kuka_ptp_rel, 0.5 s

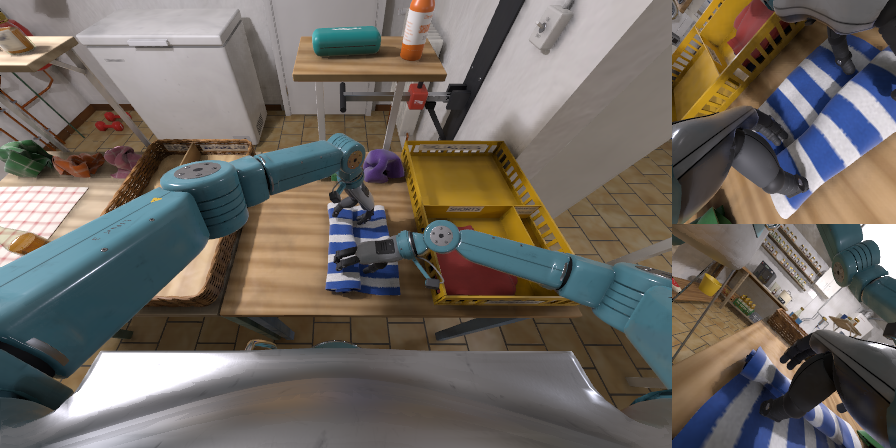R joints 43 46 -76 105 108 -31 -70, 342 -45 38, 0 42 -91, 0 91 42, 64, tips 15 7 124, 21 86 126, 4 86 126. L joints 74 -5 -89 47 80 -67 -39, 499 -37 38, 0 40 -92, 0 92 40, 64, tips 15 -7 125, 21 -86 125, 4 -87 126. Torso joints 338. Base. Head 0 57. Camera 127 -2 580, 54 0 -84, 0 -100 0

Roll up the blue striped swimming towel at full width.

R: PTP_REL {A1 3.09, A2 -3.60, A3 -4.13, A4 -0.60, A5 -3.93, A6 3.07, A7 5.65}
R: GRIP(64.1)
L: PTP_REL {A1 1.04, A2 4.16, A3 -2.31, A4 5.12, A5 1.74, A6 0.94, A7 1.25}
L: GRIP(64.4)
